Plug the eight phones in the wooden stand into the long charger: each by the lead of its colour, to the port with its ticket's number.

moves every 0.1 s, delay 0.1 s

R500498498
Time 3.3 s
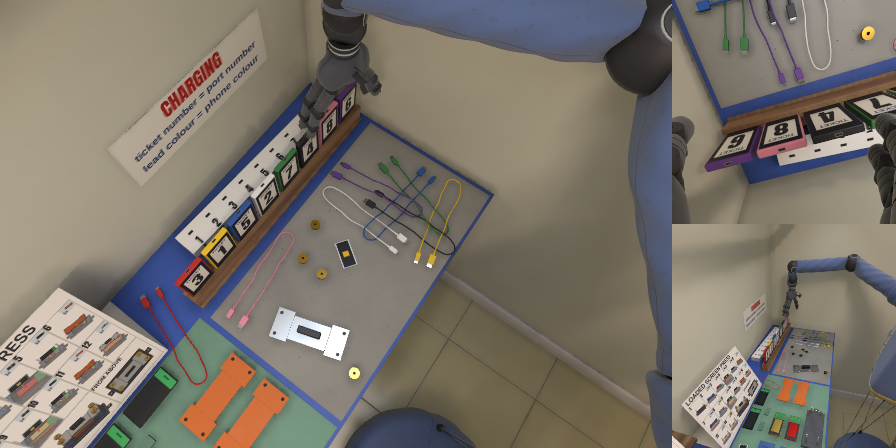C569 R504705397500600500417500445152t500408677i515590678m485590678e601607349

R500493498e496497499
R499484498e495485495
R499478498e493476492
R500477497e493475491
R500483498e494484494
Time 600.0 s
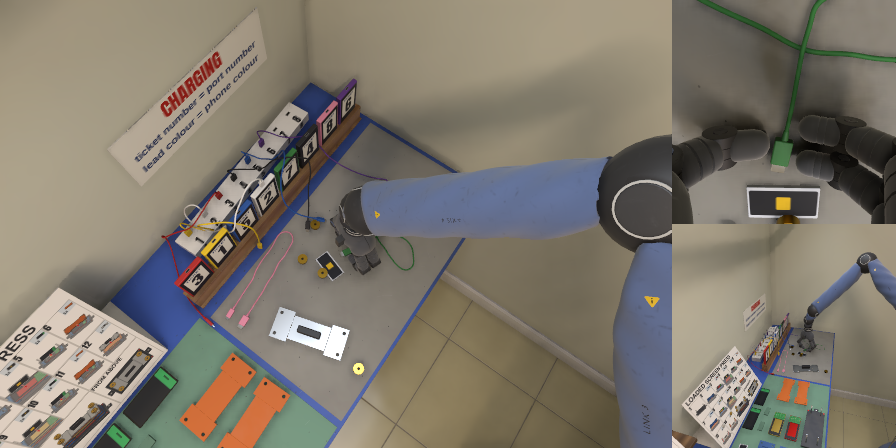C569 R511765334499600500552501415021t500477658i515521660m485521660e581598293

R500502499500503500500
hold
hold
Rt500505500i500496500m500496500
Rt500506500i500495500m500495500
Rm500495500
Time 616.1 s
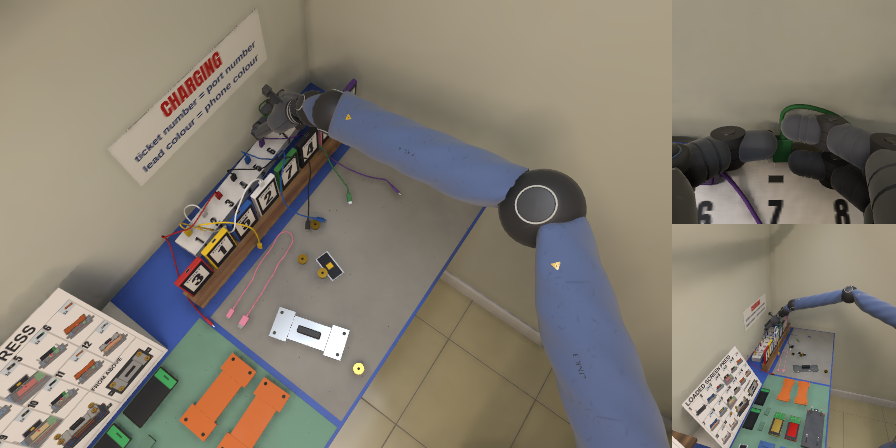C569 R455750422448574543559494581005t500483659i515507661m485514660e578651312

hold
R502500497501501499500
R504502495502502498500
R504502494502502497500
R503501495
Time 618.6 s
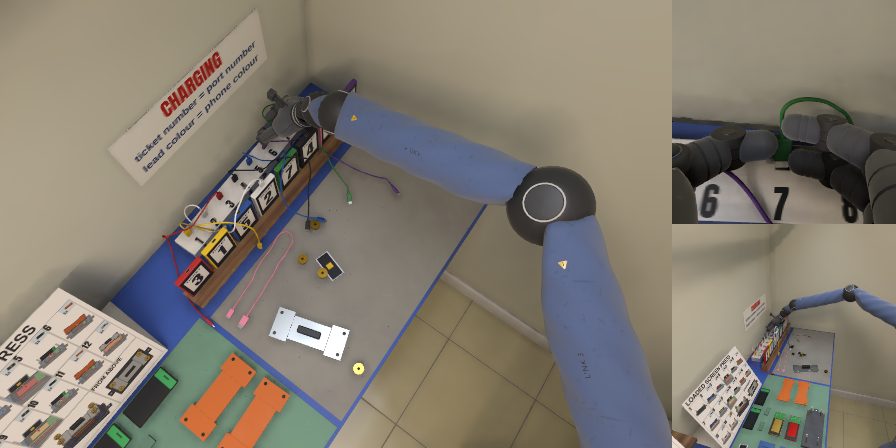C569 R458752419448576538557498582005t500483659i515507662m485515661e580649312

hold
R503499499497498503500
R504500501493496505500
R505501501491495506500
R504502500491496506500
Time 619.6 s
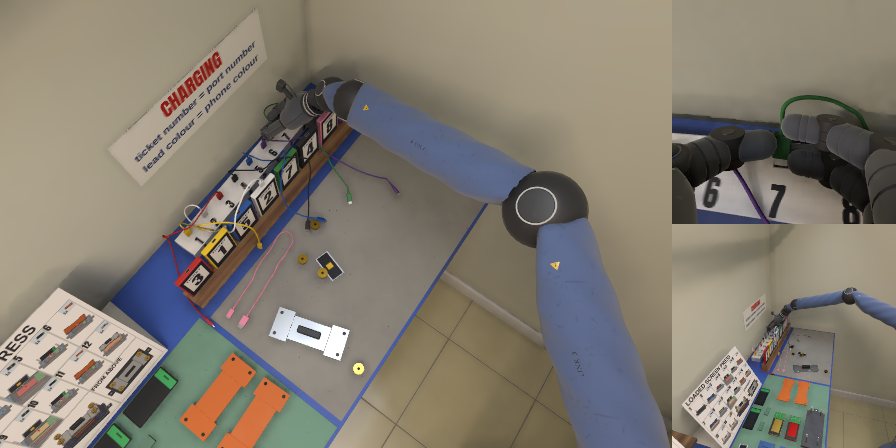C569 R459753419438576522550516585006t500483659i515507662m485514660e580654313

R504499496
R504498496499500499500
R504497496499499498500
hold
R502498497500500500500
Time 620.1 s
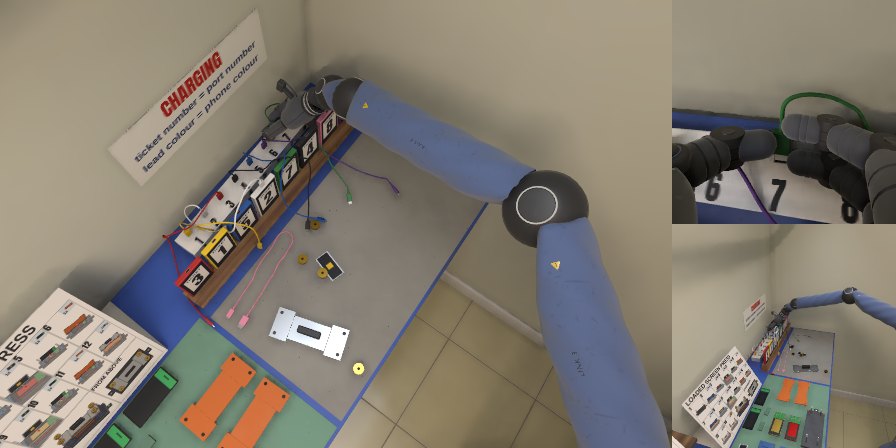C569 R460753419440577521550516585006t500482659i515507662m485514660e580653313

hold
hold
R503498498
R503497497499500499500
R504497496m500498499
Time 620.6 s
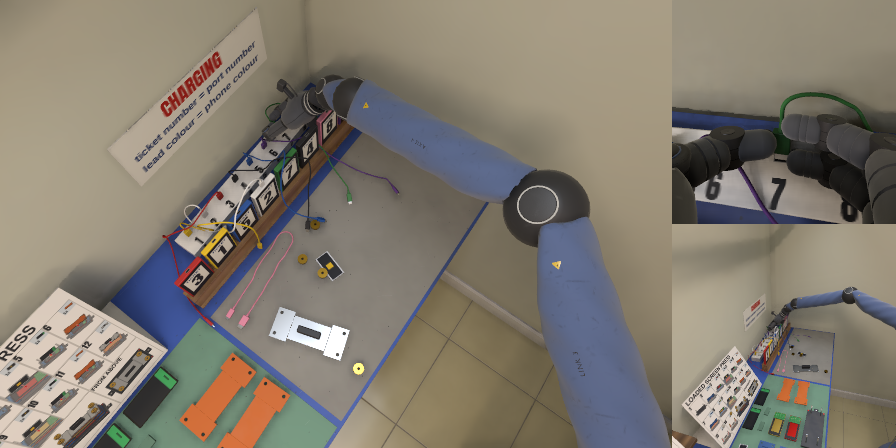C569 R460753418440578521551516585006t500482660i515507662m485513660e580653313

R504498496499500498500t500505498
R504498497m500499499
R503498497500500498500
R504498496m500499500e491504499
R504498496500500498500i500494497e490505499
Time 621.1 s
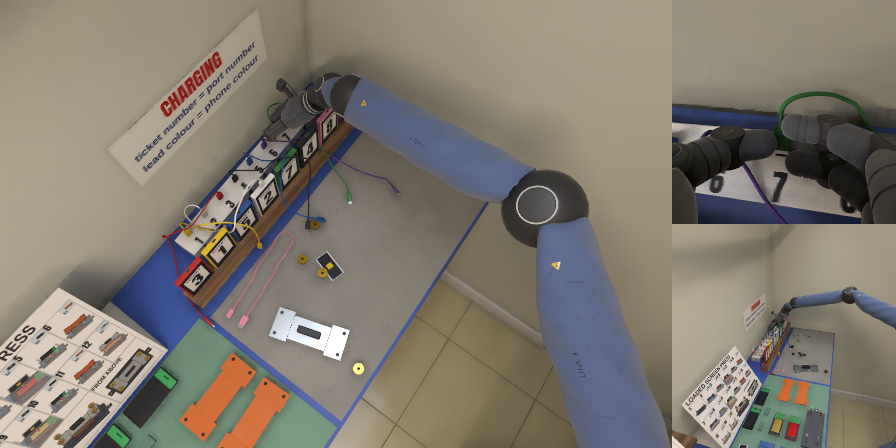C569 R461752418443579520551516584005t500482660i515507662m485512659e579651313

Re492506499
Rt500506497
hold
hold
hold
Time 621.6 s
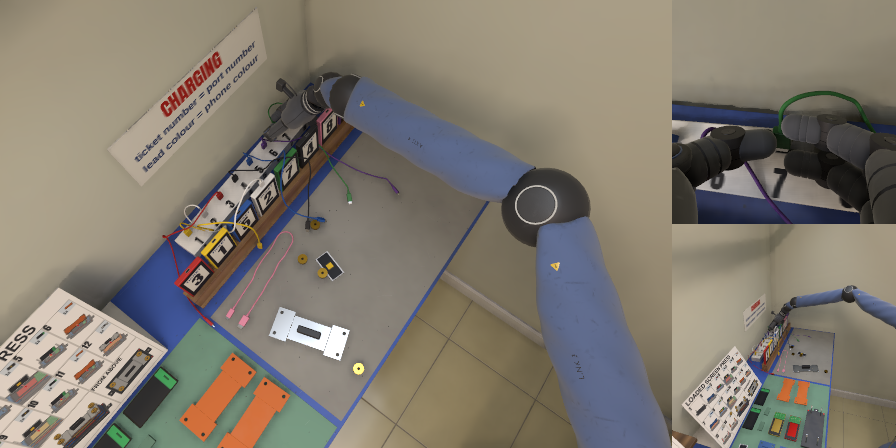C569 R461752417444580520552515584004t500482660i515507662m485511659e579650312

R503499497499500499500
R504499496
R504500495499499499500
R504500495499499498500
R504500495499500497500e488505498
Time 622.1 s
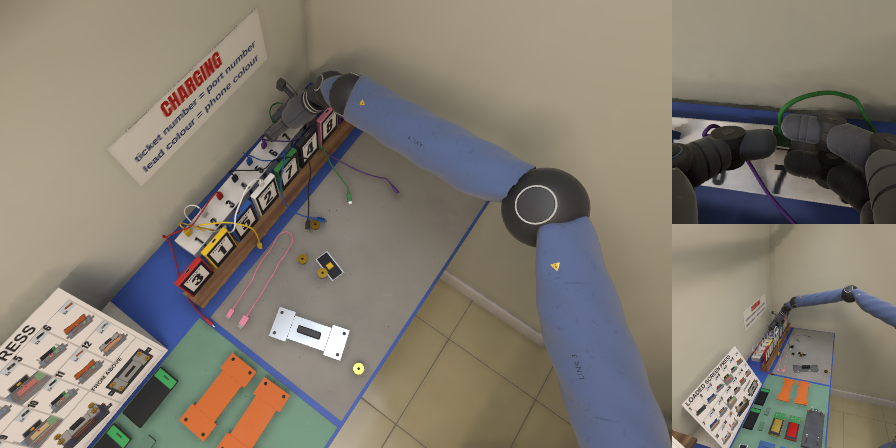C569 R462752417445581519551515585004t500483660i515507662m485511659e578650312

R504501495e488505499
R504502495499500498500e490507499
R505502495498500498500
R504503495498499498500
R503504495499499498500
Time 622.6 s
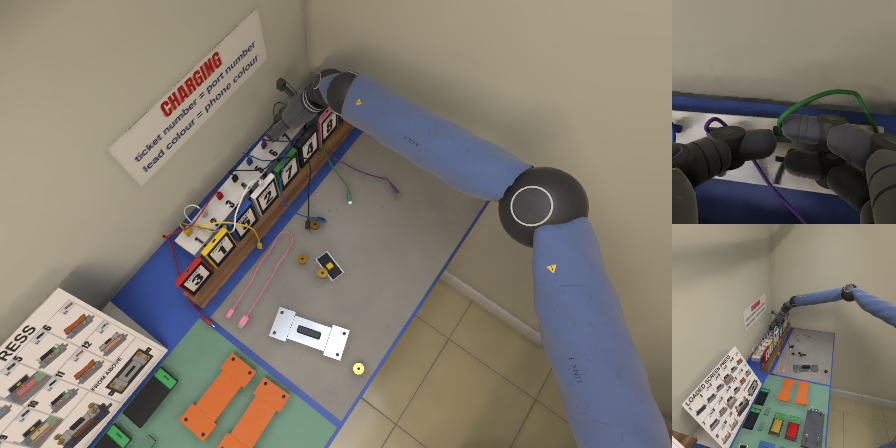C569 R464751416448583517552515584004t500482660i515507661m485511659e576648311

hold
R502501496499500499500
hold
hold
hold
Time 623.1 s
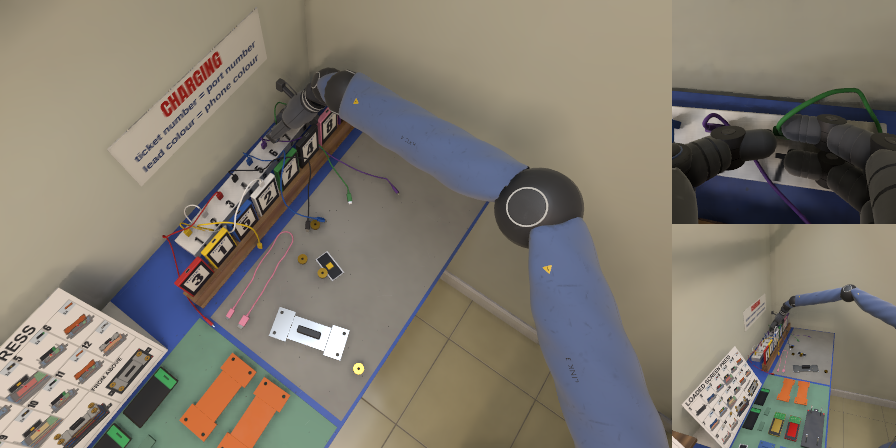C569 R464752416449584516552515584004t500483660i515507661m485511659e575648311

R502501496t500507496i500493497m500499499
Rt500508496i500492497m500498499
R502503497499500499500t500508495e487510499
R501504497m500498499e486508498
R501505496e488508499
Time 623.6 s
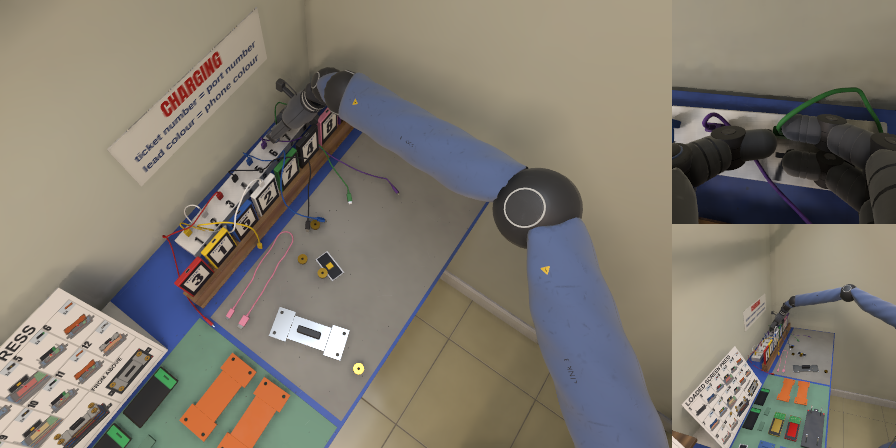C569 R464753416450585516552515584003t500483660i515507661m485509658e573647311

R502505496499500499500
R502506496
R501507496
hold
R502507497
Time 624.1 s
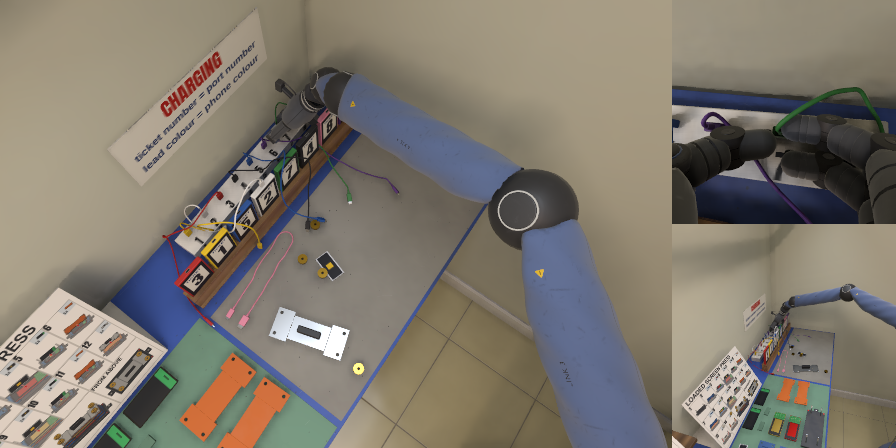C569 R464753416450585516552515584003t500482660i515507660m485509658e572647310

hold
hold
R501503498t500507496i500495498m500501500
R501501499t500500498i500505499m500508501
R502500499t500493499i500514500m500515502
Rt500490501i500513500m500516502
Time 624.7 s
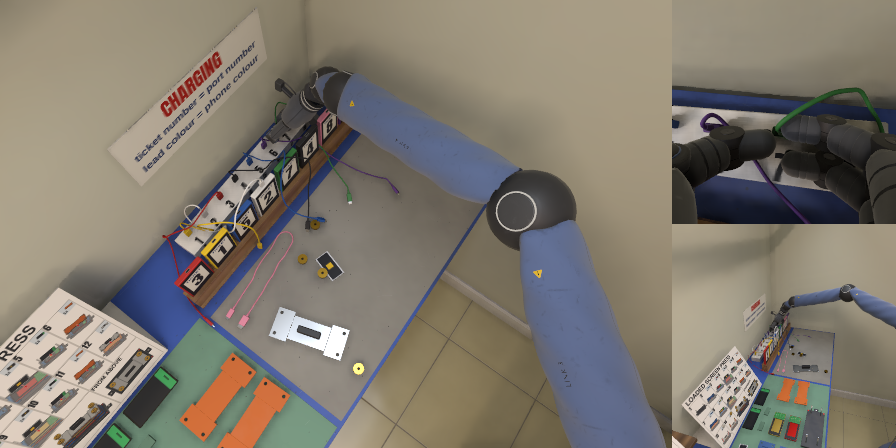C569 R464753416450585515552515584006t500481659i515508659m485513658e571647310

R504497496499500499500t500490501i500515501
R505494494499499498500t500495500i500512501
R508491493498499496500t500499499i500507501
R511489493497500495500
R512485495497500496500
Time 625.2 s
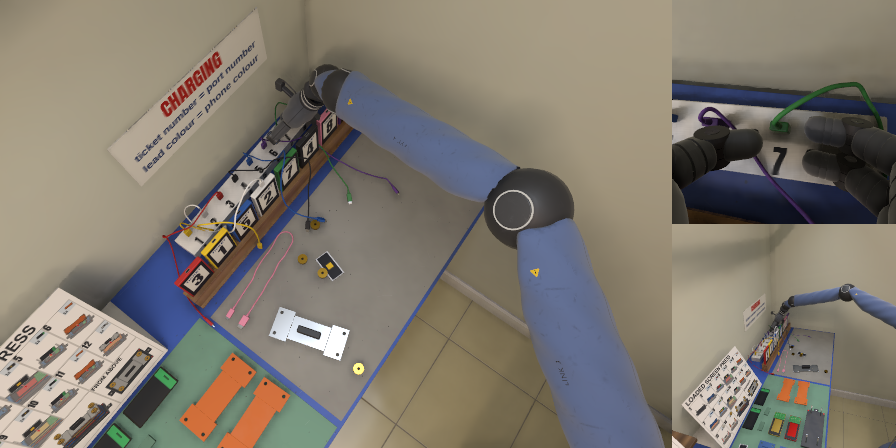C569 R466752415454588512552515584032t500472659i515526660m485526660e569645309

R513481497498499497500
R512478499498499498500
R511477501
R509481501
R507487500
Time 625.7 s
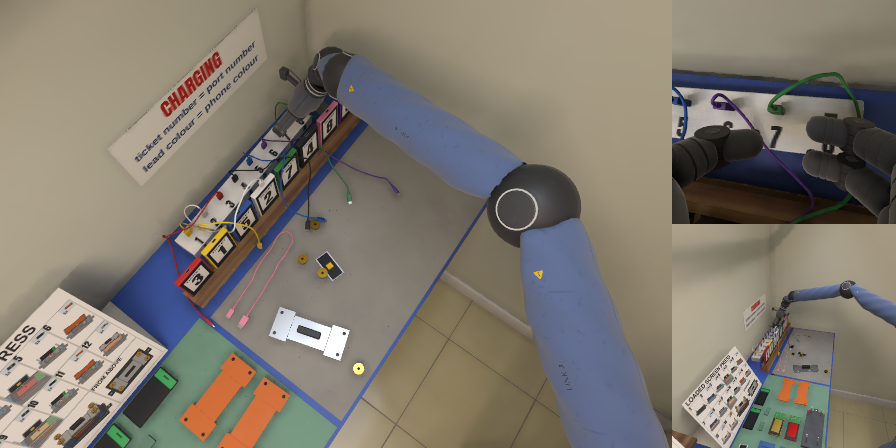C569 R471743416457590509552516584032t500472659i515526660m485526660e570639308

R505493499
hold
hold
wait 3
R502497497
hold
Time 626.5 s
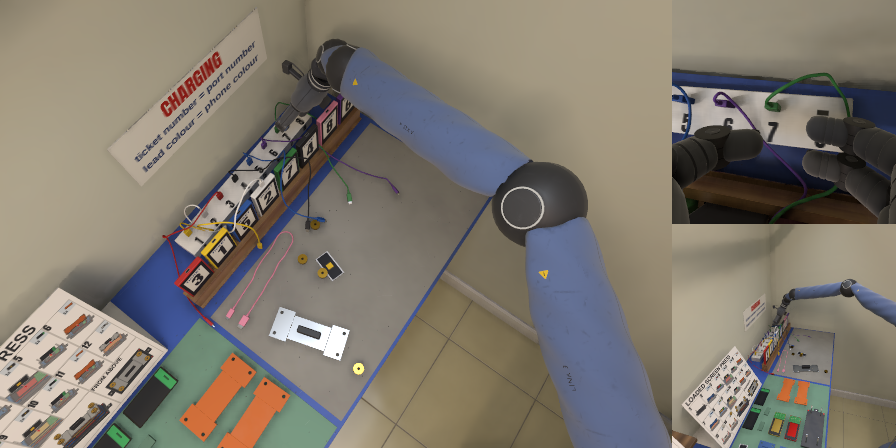C569 R473741416458590509552516584032t500472659i515526660m485526660e571638308

R502497497
hold
hold
R502488495501501499500t500506500i500496500m500496500
R503476492501501497500t500507500i500495500m500495500
R504457487502502495500i500495500m500495500
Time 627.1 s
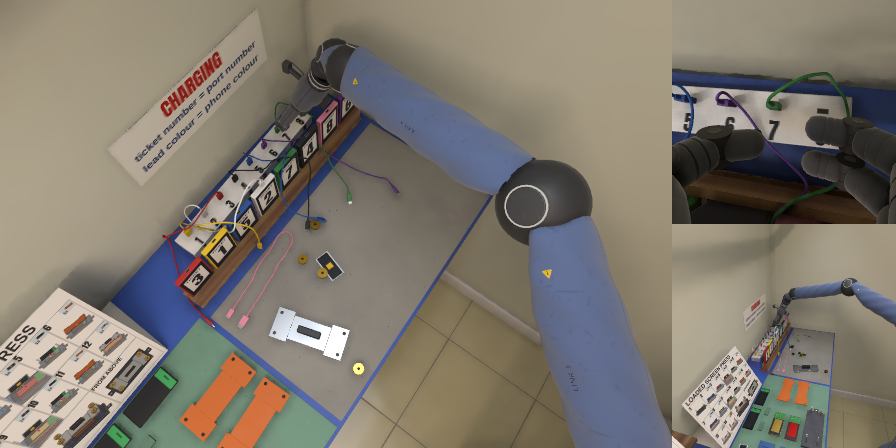C569 R473737415459591510553514583025t500476659i515524660m485524660e571633307

R505445483503503494500t500499500i500499500m500499500e493466487
R508439478504502494500t500500499i500498499m500498499
R512442473503501494500t500498500i500499500m500499500
R517450467503500495500t500501499i500498499m500498499
R523457462503498496500t500502500i500499500m500499500
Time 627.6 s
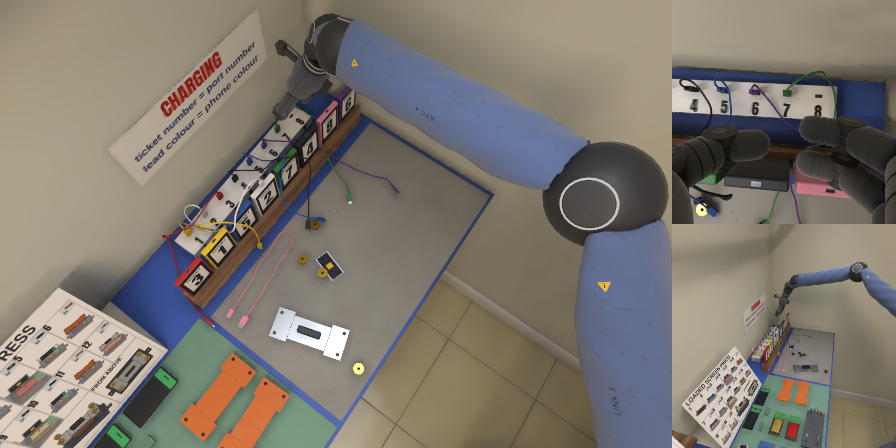C569 R478709403469593518557503582021t500477658i515521660m485521660e578605297

R528467457502496496500t500502500
R529476453501494494500
R529491448499492493500i500499500m500499500e518471482
R528505445498491492500e514479486
R525516446497489491500e508485489
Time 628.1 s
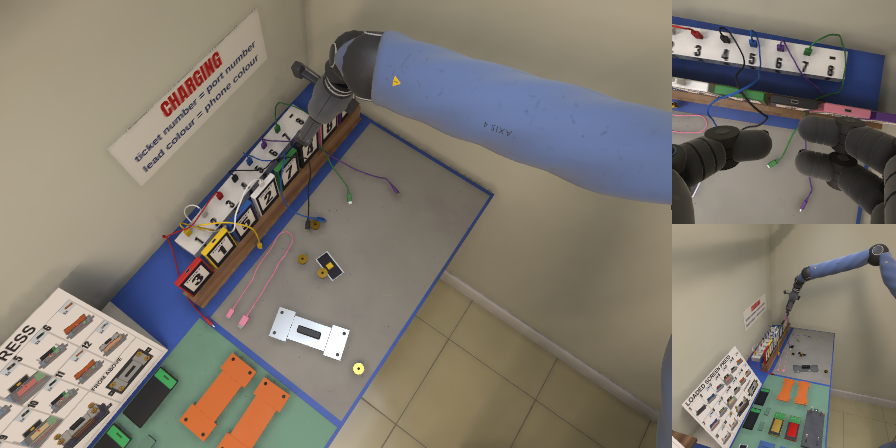C569 R493700378476595518548496588018t500479658i515520660m485520660e594584285

R523523448497489491500
R516535457497489492500
R508546466497489494500
R502557473497489495500
R499560479498489495500
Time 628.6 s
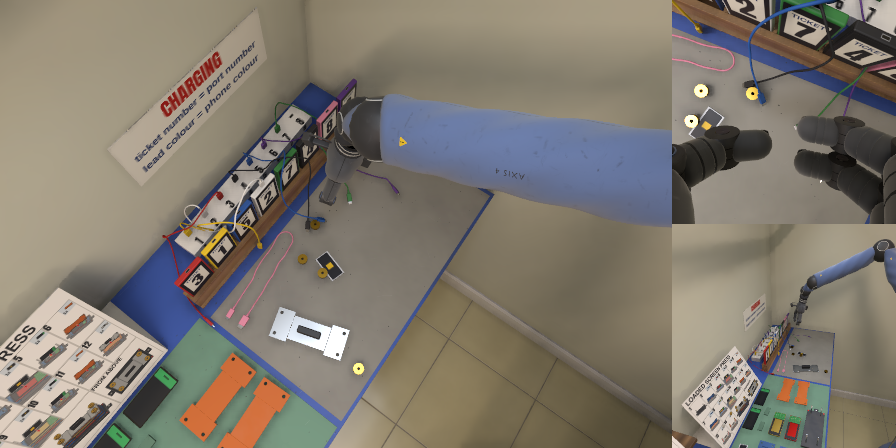C569 R500721357485598511528494596018t500479658i515519660m485519660e592582284

R496559487499492496500
R494555494500495498500e479537523
R494542499e486534521
R496527501
R498511501
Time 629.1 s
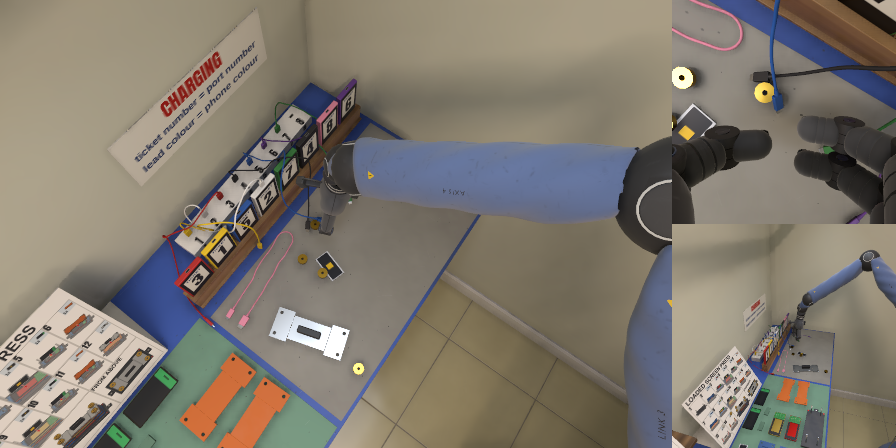C569 R497747354488599508520494598018t500479658i515519660m485519660e583595292

hold
R501498499
hold
hold
hold
R500498500
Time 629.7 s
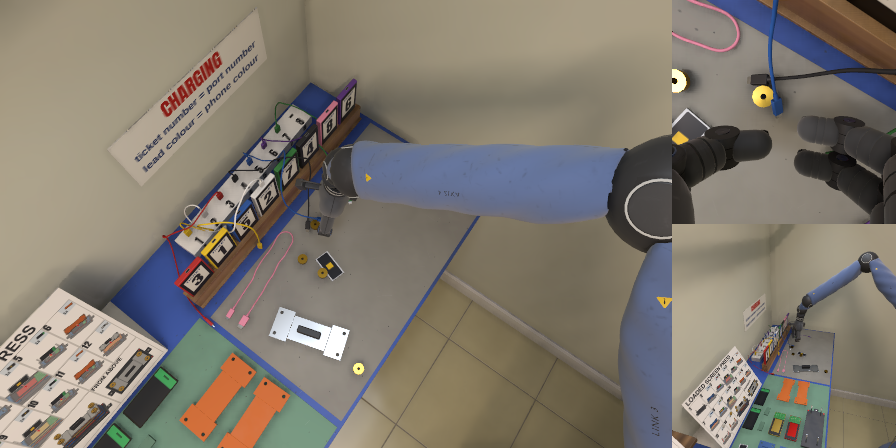C569 R496749354488599509520494598018t500479658i515519660m485519660e582596293

R500498501
hold
hold
hold
R500500499497496501500
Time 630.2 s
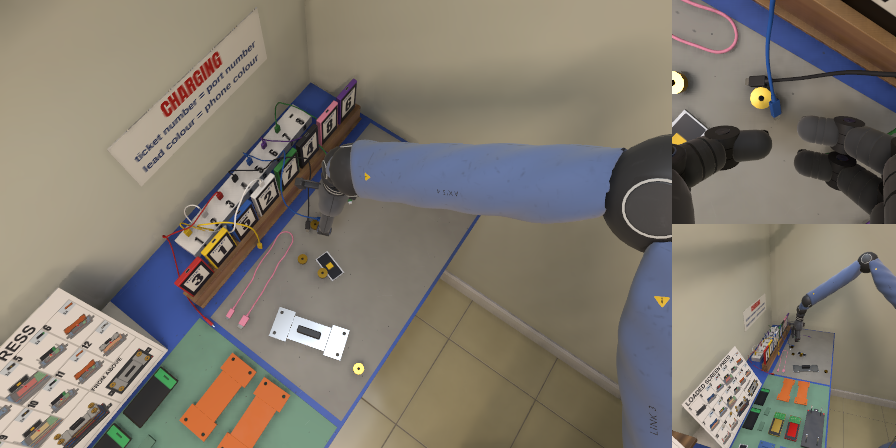C569 R496749355488599509520494598018t500479658i515519660m485519660e582597293

R498504500493491503500t500502499i500498500m500498500
R495509502488485506500t500501500i500499500m500499500e497523513
R492513503485480509500t500502499i500498499m500498499e487526513
R492514502483478512500t500500501i500500501m500500501e483531514
R493513502484479513500e485538517
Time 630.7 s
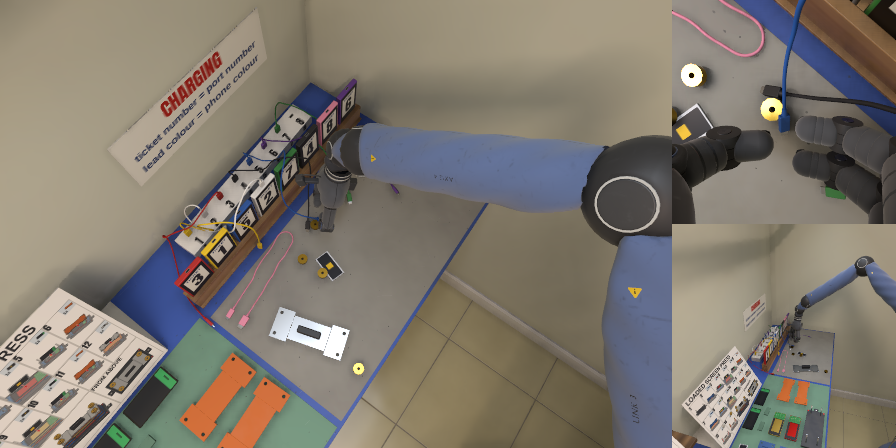C569 R492754355478596482490516598015t500481658i515518659m485518659e578605297

R497510502488483511500i500501501m500501501e490538517
R499506501492489508500e495532514
R500502499496495505500e498523510
hold
hold
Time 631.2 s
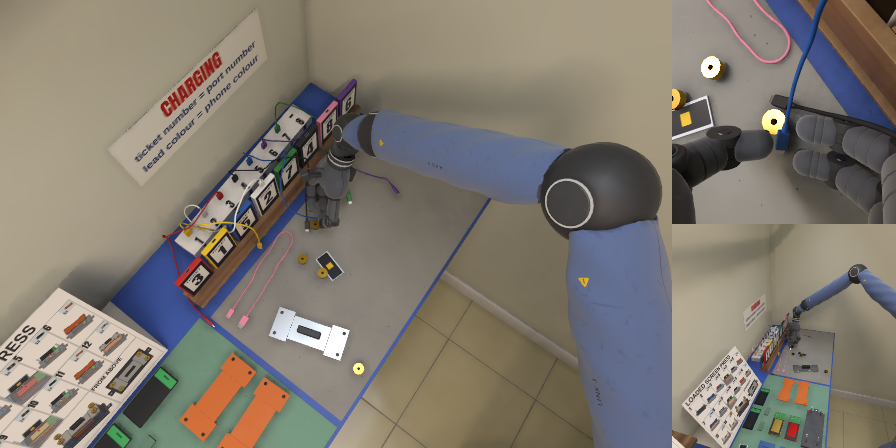C569 R490758355472589465470526592016t500480659i515519660m485519660e576614301

R501498499500500501500
hold
hold
R500500499
R499502498e491510503
